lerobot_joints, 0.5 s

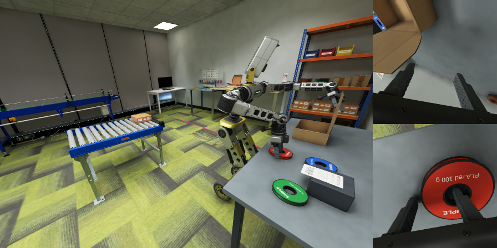R joints 104 73 -123 122 75 -65 51, 382 -311 819, 17 0 -98, -2 100 0, 63. L joints 85 62 -82 64 132 -70 -29, 567 349 970, 35 -68 -64, 50 72 -49, 70. Torso joints 352. Base. Camera 516 -1115 1282, -70 62 -36, 68 73 -6
{"right_j1.pos": 103.7, "right_j2.pos": 73.4, "right_j3.pos": -122.7, "right_j4.pos": 121.9, "right_j5.pos": 74.7, "right_j6.pos": -64.8, "right_j7.pos": 50.7, "right_grip.pos": 57, "left_j1.pos": 85.1, "left_j2.pos": 62.4, "left_j3.pos": -82.2, "left_j4.pos": 63.9, "left_j5.pos": 132.2, "left_j6.pos": -69.8, "left_j7.pos": -29.4, "left_grip.pos": 63, "t1.pos": 351.6, "forward.pos": 0.0, "left.pos": 0.0, "turn_left.pos": 0.0}

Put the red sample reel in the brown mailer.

{"right_j1.pos": 103.3, "right_j2.pos": 73.5, "right_j3.pos": -123.0, "right_j4.pos": 121.9, "right_j5.pos": 74.2, "right_j6.pos": -64.3, "right_j7.pos": 50.7, "right_grip.pos": 57, "left_j1.pos": 85.1, "left_j2.pos": 62.4, "left_j3.pos": -82.2, "left_j4.pos": 63.9, "left_j5.pos": 132.2, "left_j6.pos": -69.8, "left_j7.pos": -29.4, "left_grip.pos": 63, "t1.pos": 351.6, "forward.pos": 0.0, "left.pos": 0.1, "turn_left.pos": 0.0}
